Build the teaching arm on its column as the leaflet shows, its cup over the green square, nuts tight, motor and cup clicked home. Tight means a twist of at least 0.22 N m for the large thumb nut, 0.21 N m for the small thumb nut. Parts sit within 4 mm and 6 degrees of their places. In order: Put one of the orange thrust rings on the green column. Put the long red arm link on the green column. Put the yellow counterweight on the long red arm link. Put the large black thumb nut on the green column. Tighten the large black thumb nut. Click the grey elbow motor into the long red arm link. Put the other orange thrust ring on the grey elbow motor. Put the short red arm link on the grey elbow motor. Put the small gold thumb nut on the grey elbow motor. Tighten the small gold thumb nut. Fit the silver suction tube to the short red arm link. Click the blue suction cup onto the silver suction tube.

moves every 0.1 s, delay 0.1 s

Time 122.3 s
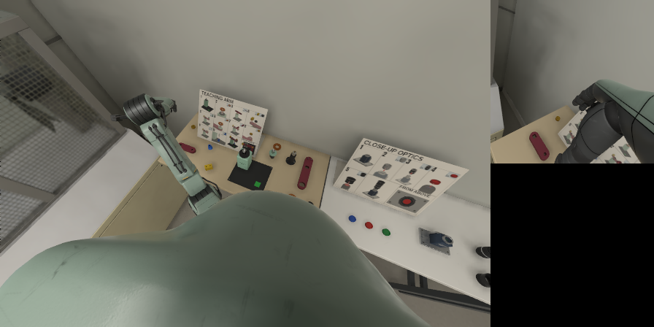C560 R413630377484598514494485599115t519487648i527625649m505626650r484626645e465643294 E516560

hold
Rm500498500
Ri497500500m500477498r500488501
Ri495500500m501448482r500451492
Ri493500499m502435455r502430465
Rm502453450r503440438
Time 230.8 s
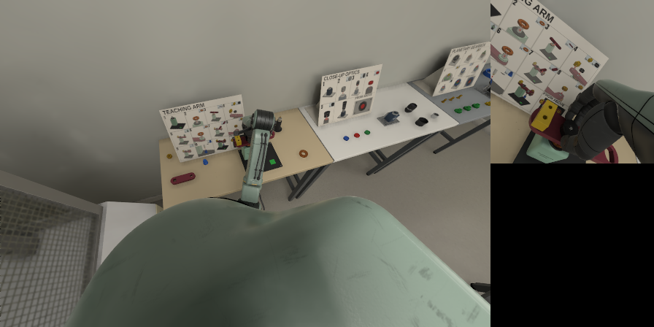C560 R505663384500600499487501599027t519533648i530579650m508580649r487549575e502654286 E466560

R500500500501542499500i499494499r500501497
R500499500500542499500t502514496r500501497
R500499500500542499500
R500500501500543499500i499493498r500501497
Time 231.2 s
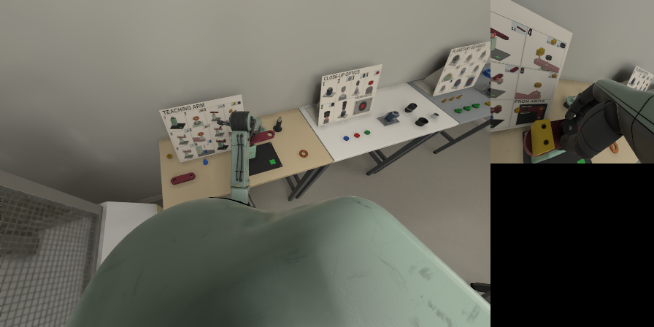C560 R505663384499600500549500587027t520534649i530580650m508581650r487549571e494656284 E466560

R500500500499544499500
R500499500499542499500t501510497i500495498m500494498
R500499500499527499500t500503500i500498500m500498500r500500501
R500499499500507500500t499500500i500501500m500501500r500499502
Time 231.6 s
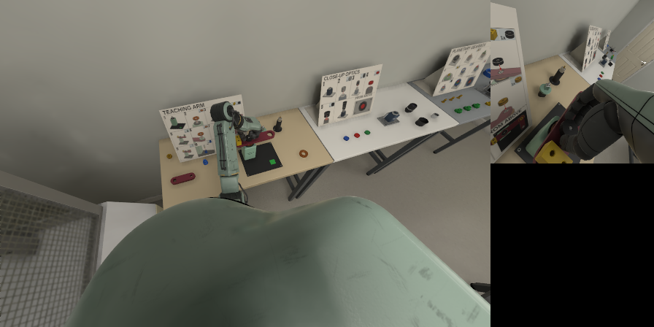C560 R505663384500600500591500541027t520533648i531579649m508580650r487550569e488651293 E466560

R500499499500483500500t500499500
R500500499499464500500i499501500m500501500
R500500499500457500500i500501500m500501500
R500500500501457501500t500498500i500502500m500503500
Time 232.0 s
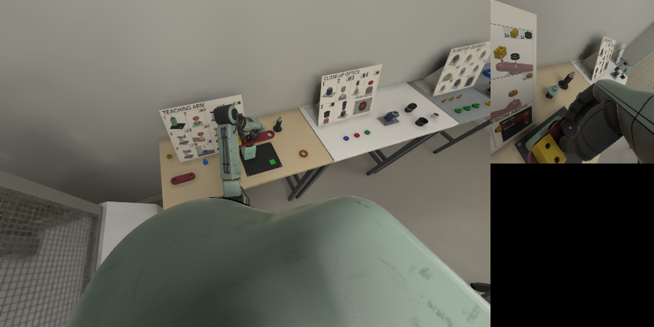C560 R504663384500600499573500568032t520531649i530582650m508582650r487549571e489653290 E466560

R500500500500458501500i500502500
R500499500500459500500m500501500
R500499500501459501500r500499504
R500500500501458501500t500499500r500499507
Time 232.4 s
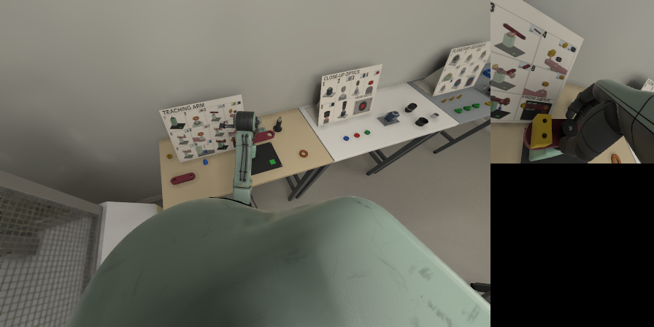C560 R504663384501600499519501598035t520530649i530584650m508584650r487549571e496656284 E466560

R501500500501458501500r500499507
R501499500501458501500t500502500i500497500m500498500r500500506
R500499501500457501500t500505500i500495500m500495500r500500503
R500499501500458501500i500495500m500495500
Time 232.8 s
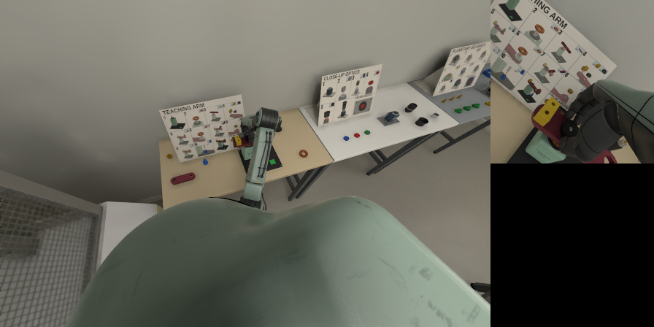C560 R504663384501600500457501590033t520530649i530583650m508583650r487548579e503653288 E466560

R500499500500473501500t499500500i500499500m500499500
R500499500500494501500t499505499i500499500m500499499r500500499
R500500500500516501500t499511497i500496499m500496498r500500497
R500500500501534501500t500513497i500495499m500494498r500500496
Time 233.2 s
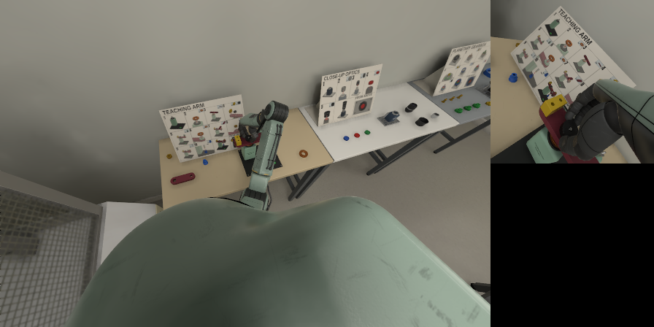C560 R504663384500600499435501576030t521531649i530580650m508581650r487548579e507649294 E466560

R499499500501542500500t500511498m500496499
R499499500500542499500t501511497i499496498m500495498r500500496
R499499501500542499500t502513497i499494498m500493498
R500499500501542499500r500500497
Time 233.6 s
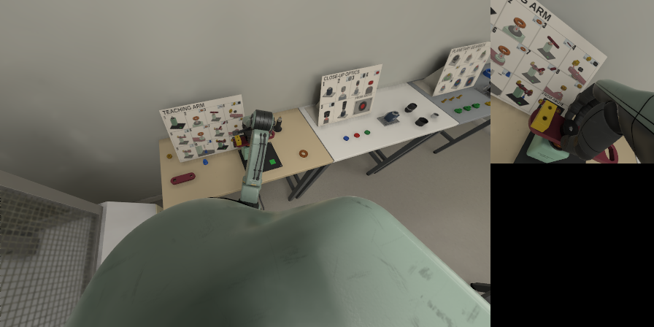C560 R505664384500600499490501600027t519533648i531579650m508581650r487548574e501655286 E466560

R500499500501542499500t503515497i499493499m500492498r500501497
R500499500500542499500r500501497
R500499500500541499500
R500499500500542499500t502514496m499492497r500501497
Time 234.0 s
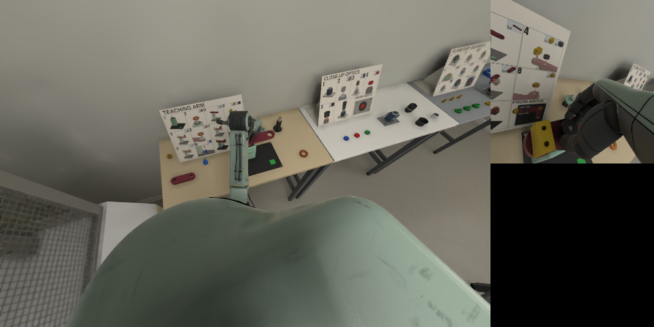C560 R505663384500600500552500585027t520534649i531579650m509580650r487549571e494655285 E466560

R500499500500544500500
R500499500500540500500t501509498i499495499m500495499r500501499
R500499500499523499500t500502500i500499500m500499500r500499501
R500499500499508499500t500499500i500501500m501501500r500499502
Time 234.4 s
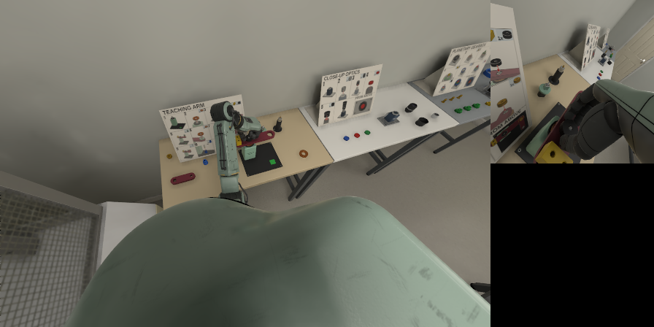C560 R505663384500600500591500541028t520533649i531579650m508580650r487550568e488651293 E466560

hold
Ri500501500m500501500
Rt500499500i500501500m500501500
Rt500497500i500504500m500504500
Rm500503500
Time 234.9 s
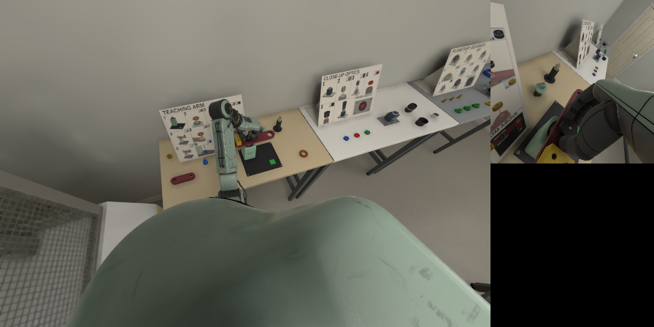C560 R504663384500600500593500538031t520531649i531581650m509582650r487549570e487650295 E466560

Rr500500502
Rt500499500i499500500m500499500r500499505
R500500499500499500500i500499500r500499505
R500500499500492500500
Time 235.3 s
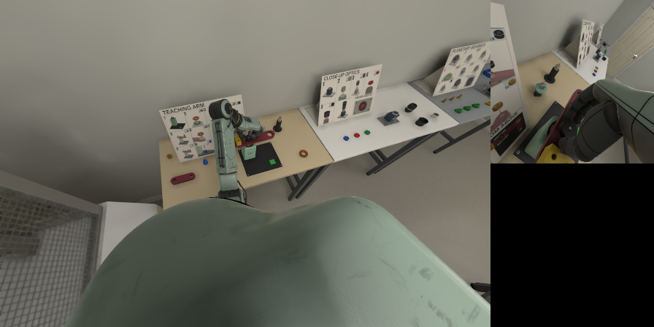C560 R504663384500600500593500538037t520529649i531585650m509585650r487549572e487650295 E466560

R500500500500475500500
R500500500500461500500r500500501
R500500499500457501500r500500502
R500500499501458501500t499500500r500500503
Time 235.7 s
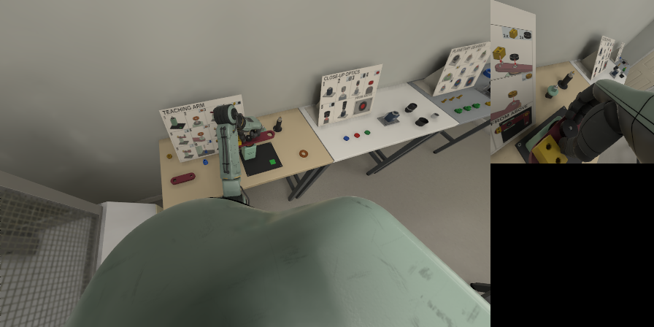C560 R505663384501600499574500567036t520528649i531584650m509584650r487548576e490653289 E466560

R500500500501459500500m499500500r500500503
R500500500500459500500
R501500500500459501500
R501500500501459501500
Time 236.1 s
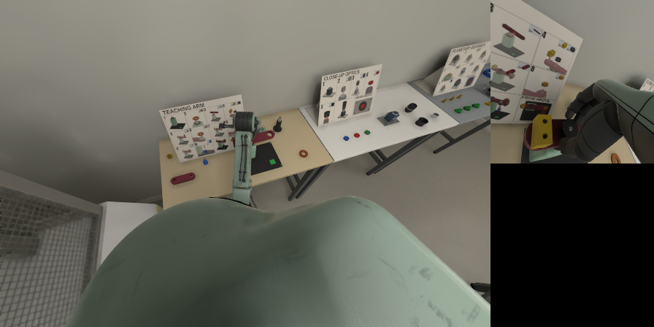C560 R504663384501600499520501598036t519528649i531584650m508584650r487548579e496656284 E466560

R501500500500459501500t500501500i499498500m500499500r500500501
R500500500500458501500t500504500i499495500m500495500
R500500501500457501500t500505500i500494500m500494500
R500500500500463501500t500505500
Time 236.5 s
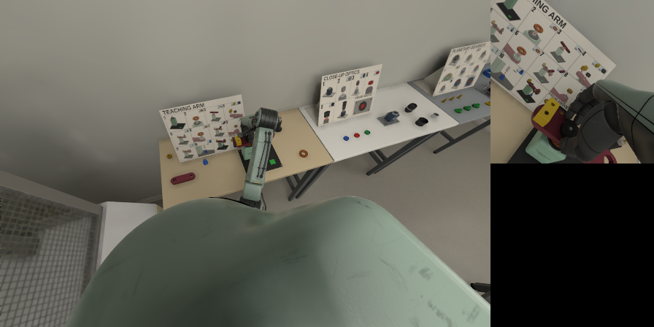C560 R504663384501600500458500591033t519529649i531582650m508582650r487548580e504653289 E466560

R501499500500481501500t500504499i500498499m500499499r500500499
R501500500499503501500t500510497i499496498m500497498r500500497
R500500500499525501500t499515496i499493498m500494497r500500496
R499499500500539500500m500493497r500500496
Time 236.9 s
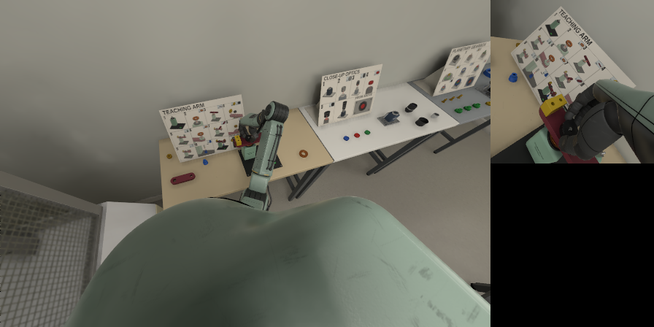C560 R504663384500600500434500575029t521531649i531579650m508580650r487548579e507650293 E466560

R500499500501542500500t500515496i499493498m500492497r500500496
R500499500501542500500r500500497
R500499500500542499500t502515496r500500497
R500499500500541499500r500501497
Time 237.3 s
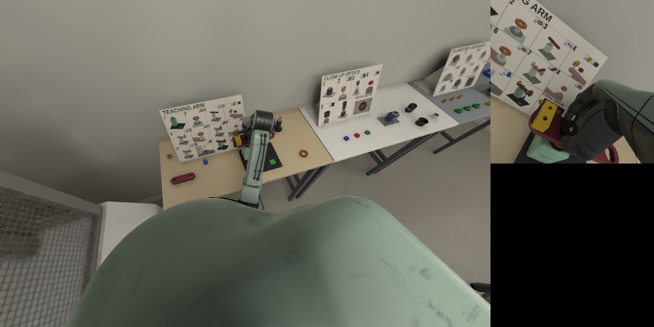C560 R504664384499600500489500599027t519533648i531578650m508581650r487548574e500655285 E466560

R501499500500541499500
R501499499500541499500r500501497
R500499499500542500500
R500499499500543500500t501514497i498492498r500501498
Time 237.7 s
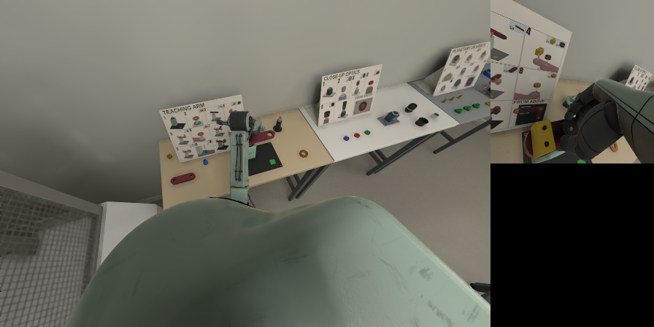C560 R505664384500600500551500586027t520533648i531579650m508581650r487549571e493655285 E466560

R501499499499544499500t501513497r500501498
R500499499499534499500t500506499i499496499m500496499r500501500
R500499499499516499500t499500500i501500500m500501500r500499501
R500499498499493500500i500501500
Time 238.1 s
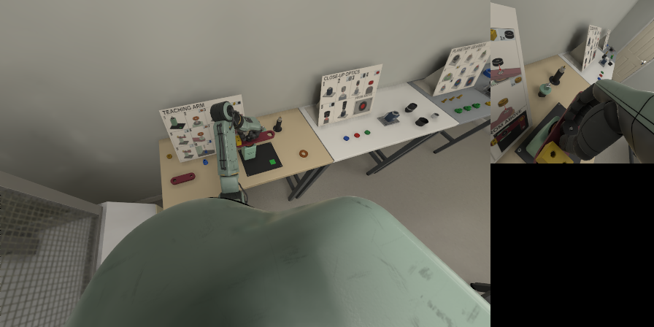C560 R505664384500600500591500541028t520533648i531579650m508581650r487550568e487651293 E466560

R500499498500471500500t500499500i500501500m500501500
R501499499500458500500i500501500m500501500
R501499499500456500500t499499500i500501500m500502500
R500500500501458501500t500498500
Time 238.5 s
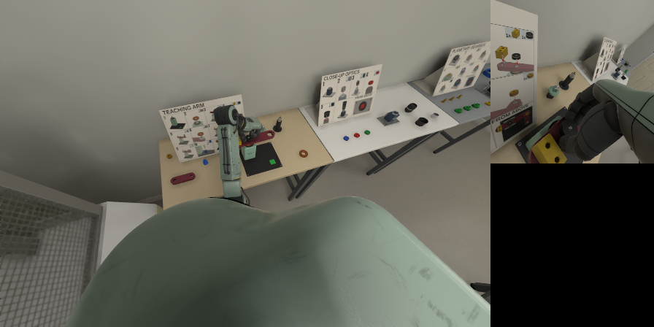C560 R505663384500600499572500569031t520531649i531581650m508582650r487549569e490654289 E466560

R500501500501458501500
R500500500501458500500
R500499500501458501500i500501500r500500504
R500499500500458501500t499500500r500499507
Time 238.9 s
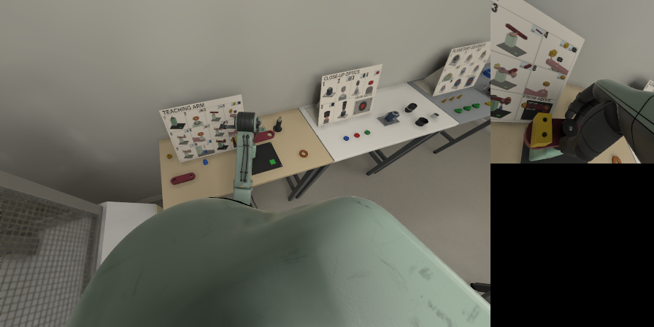C560 R504664384501600499517500599034t520529649i531582650m508584650r487549569e497656284 E466560

R501499500500458501500t499501500i499498500m500498500r500499510
R500499501501458501500t499505500i499494500m500495500r500500507
R500499500501456501500m500494500
R501499500501466501500t500501500i500499500m500498500
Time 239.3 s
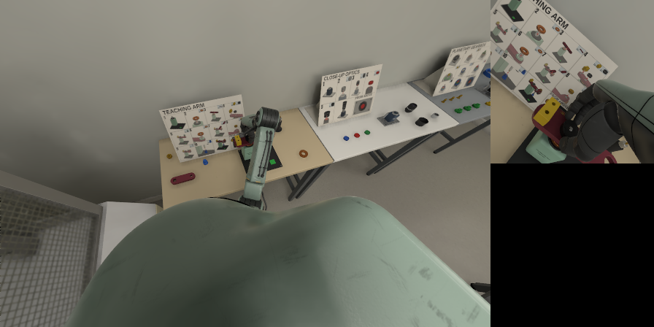C560 R504663384501600499455501589032t520530649i531580650m508582650r487548579e504653289 E466560

R501499501500485501500t500505499i500498499m500498499r500500499
R500499500500507501500t500511497i499495498m500496497r500500496
R500500500501528501500t499516496i499492498m500493497
R500499500501540500500t500515496i499493498r500500496
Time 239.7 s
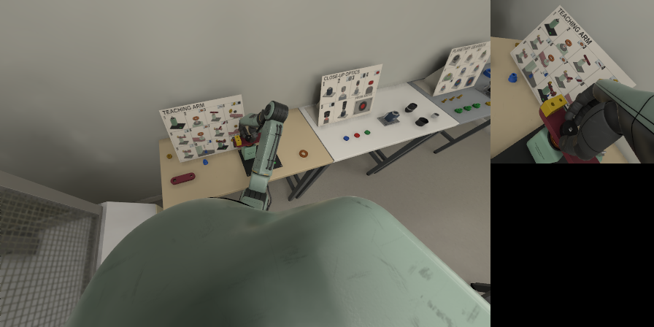C560 R504664383500600499435501576029t520532649i531579650m508580650r487549579e507650293 E466560

R500499500500542500500t500515496i499492498m499492498r500500497
R500499501500541500500r500500497
R501499500501541499500r500500497
R501499500501542499500r500501497
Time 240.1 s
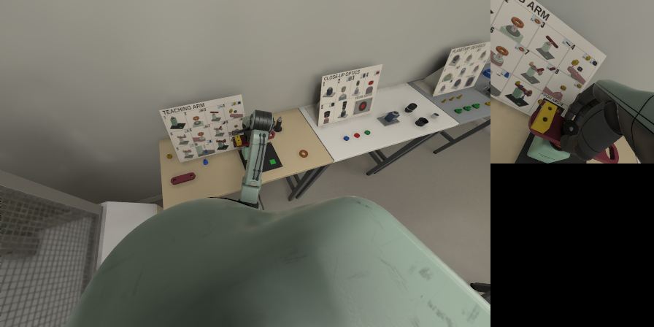C560 R504664384499600499492501600027t519533648i531578650m508580650r487549574e500655285 E466560

R501499500500542499500
R501499499500541499500r500501497
R501499499500542499500
R501499499499543500500r500501497
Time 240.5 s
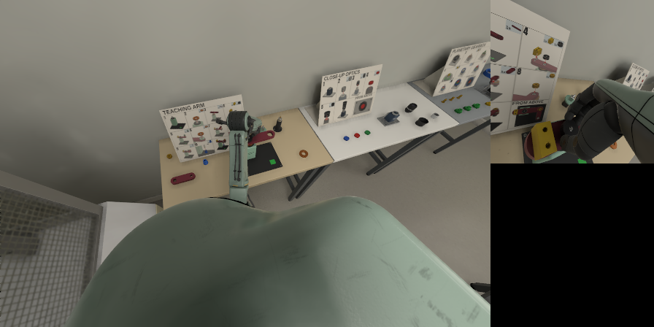C560 R504664384500600500553500585027t520533648i531578650m508581650r487550571e493655285 E466560

R501499499499542500500t500513497i499493498m500493497
R501499498499530499500t500506499i499497499m500497499r500501500
R501499498499514499500t499500500i500501500m500500501r500499502
R501499498500504500500t500499500m500501500
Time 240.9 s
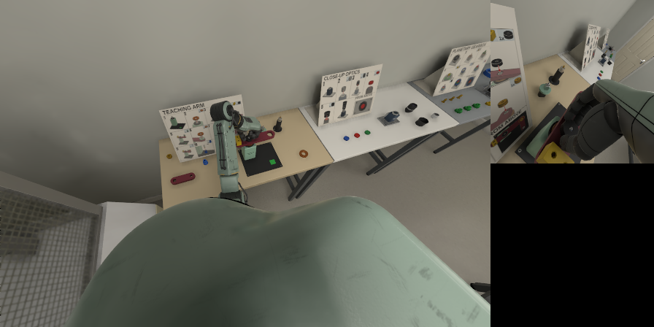C560 R505664384500600500591500541028t520533648i531579650m508581650r487551568e487651294 E466560

Rr500499501
Rt500499500i500501500m500501500
Rt499499500i500502500m500502500
Rt499498500
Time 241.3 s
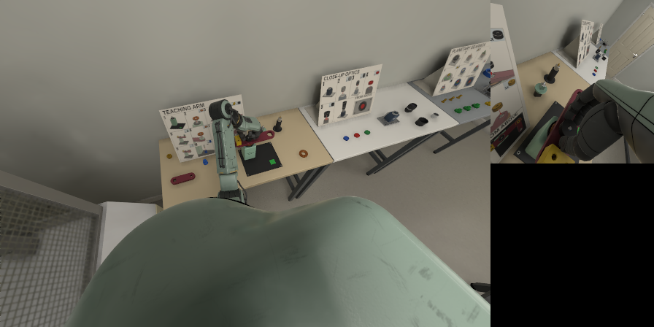C560 R505663384500600500593500538031t521531649i531581650m508582650r487550570e487650295 E466560

R499500499499499500500
R499500499500497500500
R500500500500484500500i500501500r500500501
R500500500500466500500
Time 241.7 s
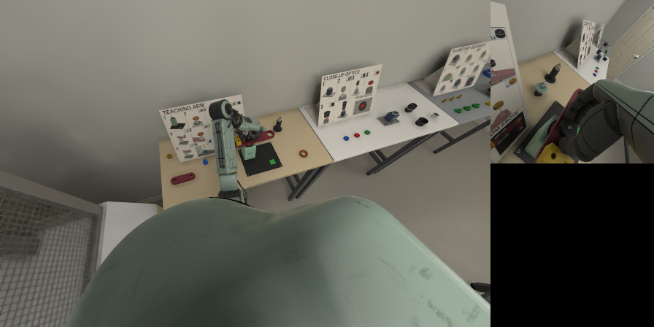C560 R504663384500600500592500539035t520529649i531582650m508584650r487550570e487650294 E466560

R500500500500458500500
R501499499500458500500r500499502
R501499500501458501500r500499505
R500500500501459501500r500499507
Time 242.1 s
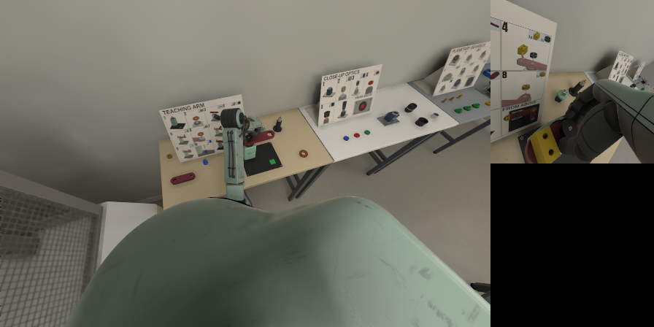C560 R504663384501600499556500583035t520529649i531583650m508584650r487549571e492655286 E466560

R500501500501459501500
R500500500500459501500i499500500r500500504
R500499500500459501500
R501500500501458501500t500502500i500497500m500497500r500500502
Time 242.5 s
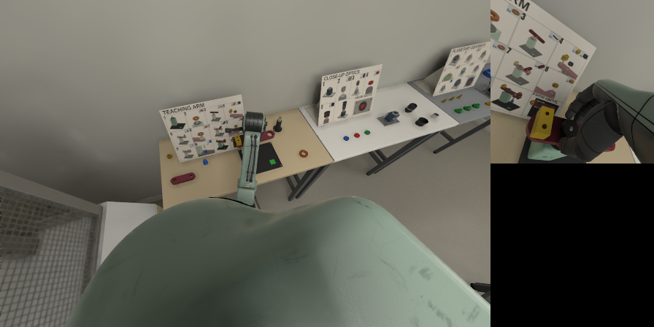C560 R504663384501600499497501600035t520529649i531583650m508584650r487548578e499655285 E466560

R501500500500457501500t500505500i500494500m500494500r500500501
R501500500500458501500
R500499501500472501500t499500500i500499500m500499500
R500499500500491501500t499505498i500498499m500498498r500500499
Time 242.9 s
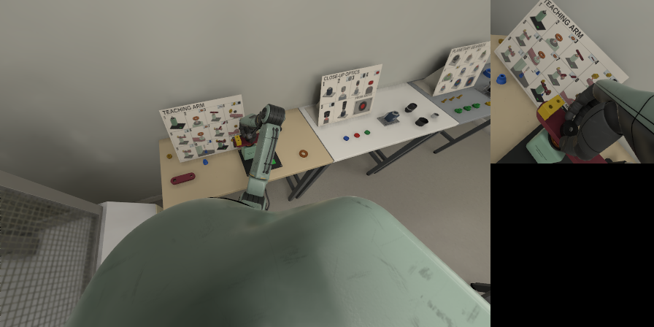C560 R504664384501600500437500578029t520531649i531579650m508580651r487548580e507651293 E466560

R500500500500514501500t500512497i499496498m500495497r500500496
R499500499500533500500t500515496i499494498m500494497
R499499499500542500500t501511498i499496499m500496499r500500496
R499499500500543500500t502512498i499495499m500495499r500500497
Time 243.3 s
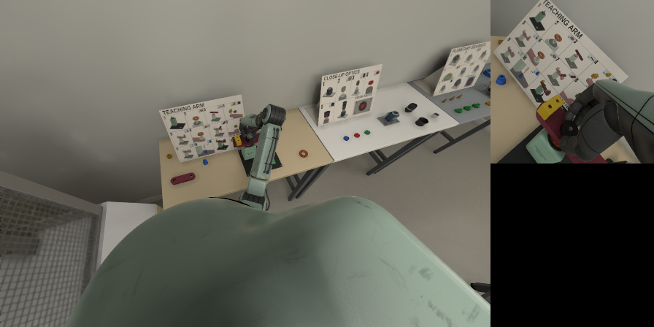C560 R504664384500600500450500587028t519532648i531578649m508580649r487548577e505652290 E466560

R500499500500542499500t503513497i499494498m500493498r500500497
R500499500500541499500t503514496i499493498r500500497
R500499500501540499500r500501497
R500499500501541499500t502513497r500501497
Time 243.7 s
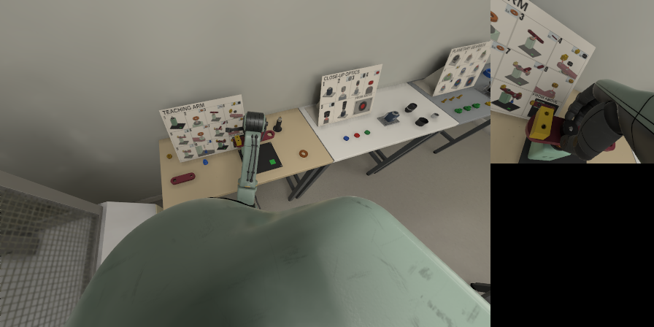C560 R504664384499600499512501599027t520533648i531579650m508580650r487548573e498656284 E466560

R500499500500542499500
R499499500499542499500r500501497
R500499500499542500500
R500499499500541500500t501510498i499494499m499494498
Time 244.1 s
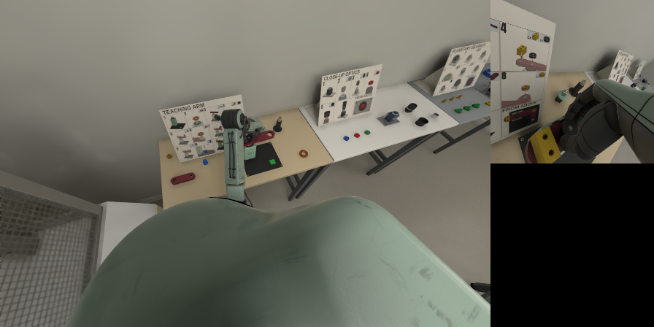C560 R504664384500600500569500572027t520533648i531579650m509580650r487550570e491654287 E466560

R499499499500528499500t500504499i500498499m500498499r500500501
Rt499500500i500500499m500501500r500499502
R500499499499486500500t500499500i500501500
R500499499499465500500t500499500m500501500
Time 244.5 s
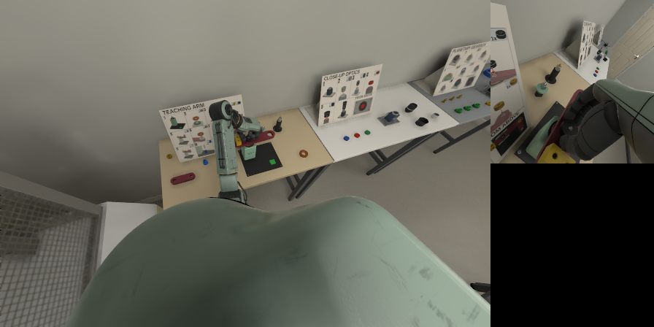C560 R504664384500600501592500539029t520532648i531580649m508581650r487550569e487650294 E466560

R500499499500458500500t500499500i500501500
R500500500501458500500t500498500i500501500m500502500
R500500500501458500500t500498500
R500500500500459501500
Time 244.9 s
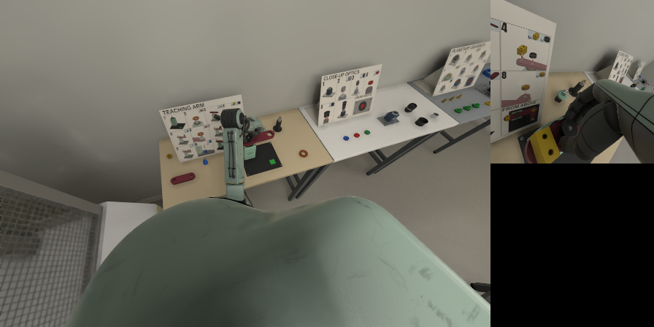C560 R504664384500600500556500583032t520531649i531582650m508582650r487549570e492655286 E466560

R500500500500459501500i500501500r500500502
R501500500501459501500r500500503
R501500500501459501500t499499500r500499506
R500500500500459501500t499502500i499498500m500498500r500499508
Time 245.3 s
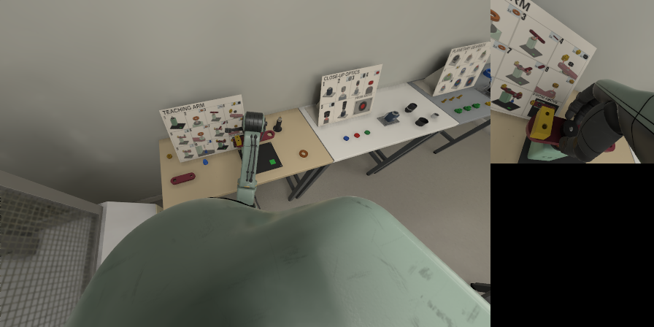C560 R504664384501600500496500600034t520529648i531583650m508583650r487549572e499655284 E466560

R500499500500458501500t499504500i499495500m500495500
R501499500500457501500m500495500
R501499501500472501500t500501500i500501500m500499500
R501500500499492501500t500507498i500499499m500498498r500500498
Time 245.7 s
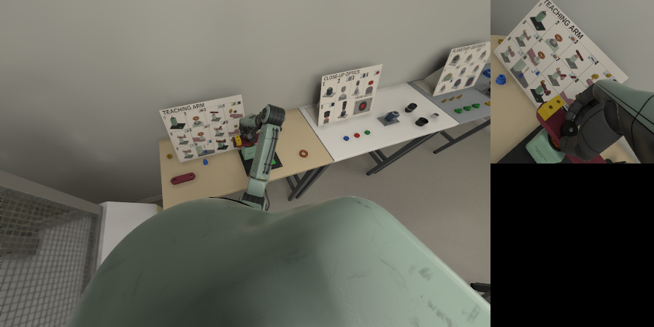C560 R504663384501600501437500578030t520531649i530579650m508581650r487548579e507651292 E466560

R500500499499514500500t500513497i500496499m500496498r500500496
R499500500500533500500t499511497i500496499
R499499500500542500500r500500496
R499500500500543500500t502511497i499497499m499495498r500500497
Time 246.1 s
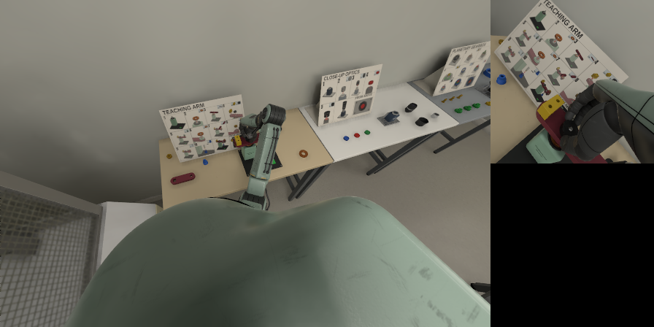C560 R504664384500600500450500587028t519532648i531579649m508580649r487548576e505652290 E466560

R499500500501542500500t503512498i499496499m499493498r500500497
R500499500501541499500t503512497i499495499r500501497
R500499500500541499500t502513497i499494499m500492498r500501497
R500500500500541499500t501514497i499493499r500501497
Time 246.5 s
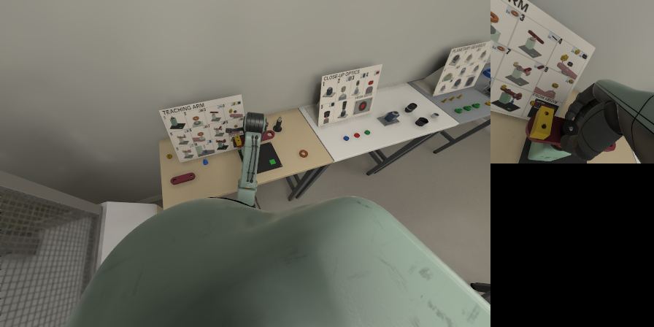C560 R504664384499600500512500599027t520533648i531579649m508580650r487549572e497656283 E466560

R500499500500541499500
R500499500499542500500i499493498r500501498
R500500500499543500500
R500500500499542499500t501511498i499494499m500493498
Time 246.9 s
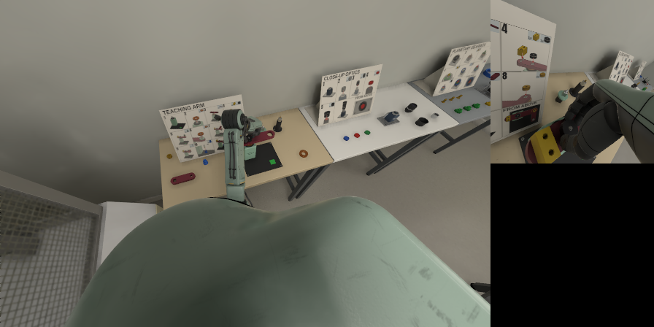C560 R504664384499600500569500573027t520534648i531579650m508580650r487550569e491654287 E466560

R500499499499528499500t500504499i500498500m500498499
R500499499500509499500t500500499i500501500m500501500r500499501
R500500499500485500500t500499500
R500500499499465500500i500501500m500501500
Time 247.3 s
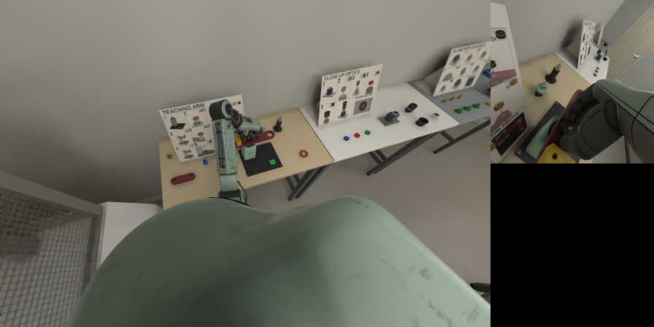C560 R505664384500600500592500539029t520532649i531580650m508581650r487550569e487650294 E466560

R500499499500457500500t500499500i500501500m500501500
R500500500501456500500t500498500i500502500m500503500
R500500500501457500500t500498500i500502500
R500499500500458501500m500501500
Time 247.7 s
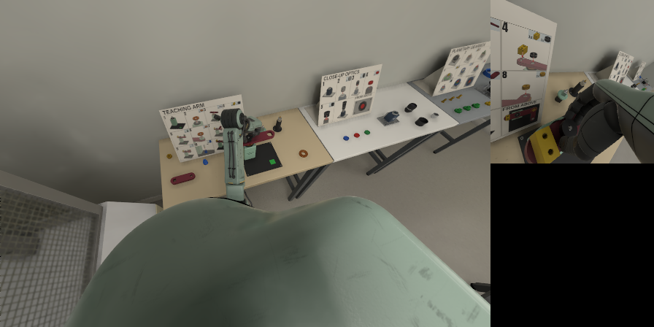C560 R504664384501600499555500583032t520531649i531582650m508583650r487549569e492655286 E466560

R500499500500459501500r500499505
R500499500501459501500r500499507
R500500500501459501500r500499507
R501500500501458501500r500500505
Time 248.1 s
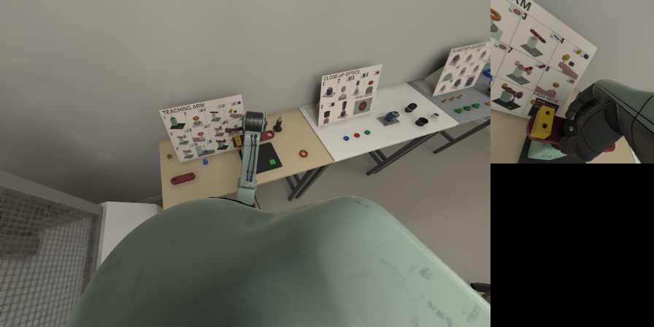C560 R504664384501600499495501600035t520529649i531584650m508584650r487548574e499655285 E466560

R501499501500457501500r500500503
R501499501500457501500t499499500r500500502
R500499500500456501500
R500499500500468501500
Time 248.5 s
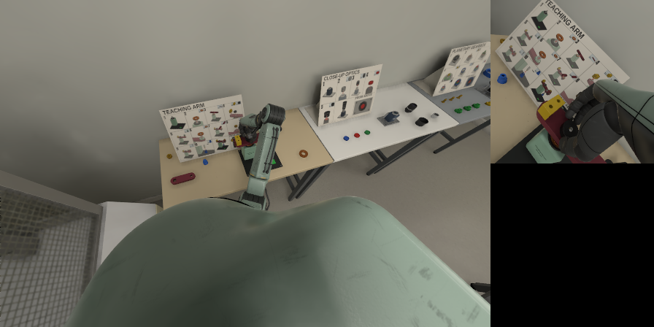C560 R504664384501600500436501577036t520529649i531584650m508584650r487548579e507650293 E466560

R500499500500487501500
R500499500
hold
hold
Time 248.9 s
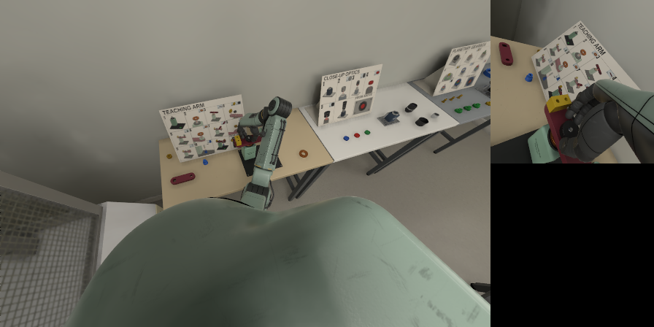C560 R504664384500600500417500556036t519529649i531584650m508584650r487548579e510646298 E466560

hold
R501501500t500501500i500498500m500499500r500500501
Rt500504500i500495500m500496500
R500500500t500505500i500494500m500495500
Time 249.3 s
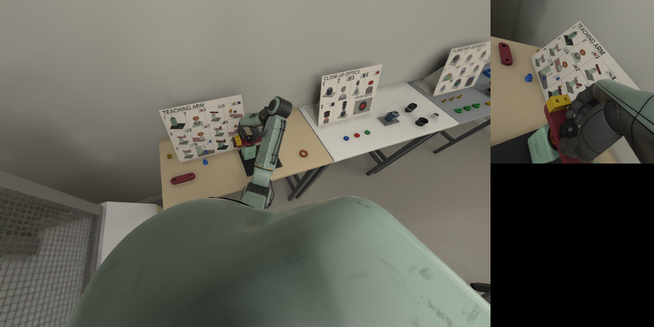C560 R505664384500600500417500556036t519529649i531584650m508584650r487548579e510646298 E466560

Rt500505500i500494500m500495500
Rt500501500m500499500
Rt501511497i499494498m500495498r500501498
Rt502522494i498490497m500491496r500500496
Rt503528491i498488496m499488495
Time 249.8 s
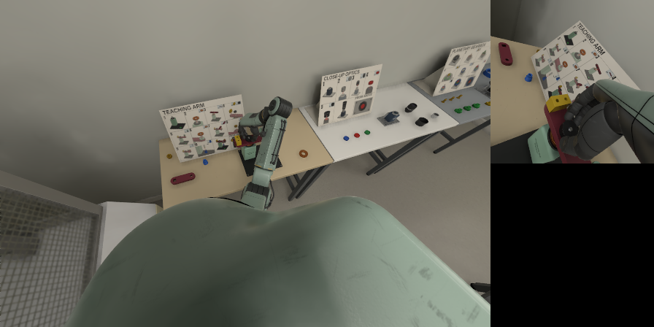C560 R505664384500600500417500556028t519531649i531578650m508580650r487548580e510646299 E466560

Rr500500496
Rt503527492i498487496m499487496r500500497
Rr500500497
R500499501500506500500r500500497
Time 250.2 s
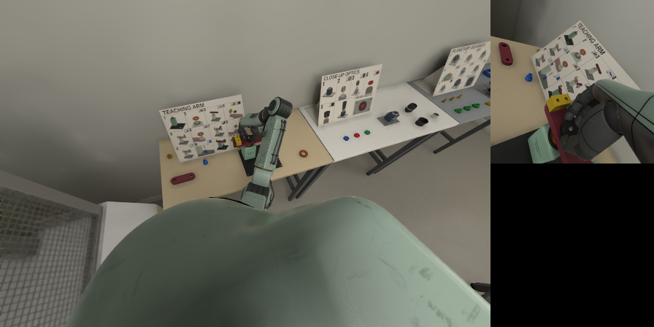C560 R505664384500600500417500556026t519533648i531577650m507579649r487548575e510646299 E466560

R500499500500515500500
R500499500500519500500t502527491r500501497
R500500500500520500500
R500499500500521500500m500488495r500501497
